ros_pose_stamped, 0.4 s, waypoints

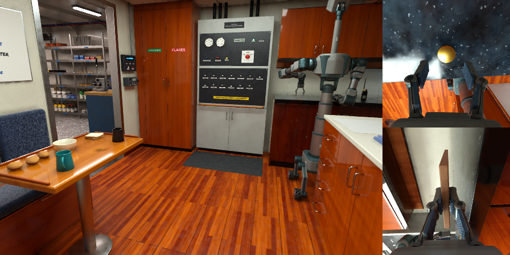R 437 -185 961, 100 -5 -1, -1 0 -100, 10. L 558 146 961, 10 -2 -99, -16 -99 0, 64. Base. Camera -2498 682 1270, 94 25 -25, 26 -97 0
right_pose: {position: {x: 0.4366, y: -0.1848, z: 0.9612}, orientation: {x: -0.489, y: 0.515, z: -0.512, w: 0.484}}
right_gripper: {position: 0.0103}
left_pose: {position: {x: 0.5576, y: 0.1464, z: 0.9614}, orientation: {x: 0.995, y: -0.080, z: 0.053, w: 0.006}}
left_gripper: {position: 0.0644}
base: {forward: 0.0000, left: 0.0000, turn_left: 0.000}

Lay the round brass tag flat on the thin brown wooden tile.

right_pose: {position: {x: 0.4356, y: -0.2002, z: 0.9931}, orientation: {x: -0.486, y: 0.515, z: -0.514, w: 0.485}}
right_gripper: {position: 0.0004}
left_pose: {position: {x: 0.5631, y: 0.1426, z: 0.9150}, orientation: {x: 0.996, y: -0.083, z: 0.016, w: 0.002}}
